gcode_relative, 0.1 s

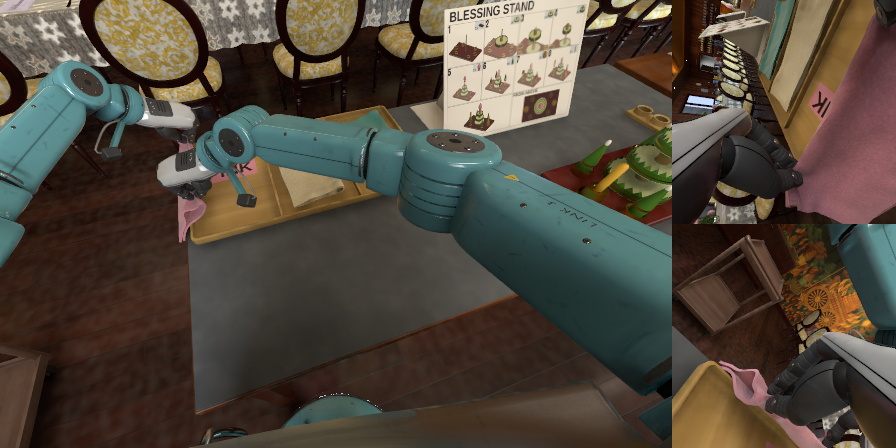R 561 219 88, 34 23 -91, -3 97 23, 0, tips 16 36 125, 22 50 126, 3 49 125. L 732 253 91, 47 14 -87, -28 96 1, 0, tips 17 -38 125, 22 -52 126, 2 -46 125. Base. Head -8 55. Camera 156 -10 509, 57 -8 -82, -14 -99 0

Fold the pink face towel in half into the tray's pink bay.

T1 G91 G1 X1.4 Y-5.6 Z-5.4 A-0.6 B0.1 C0.0 S0.0
T2 G91 G1 X1.4 Y-5.4 Z-5.5 A0.0 B-0.2 C0.0 S0.0
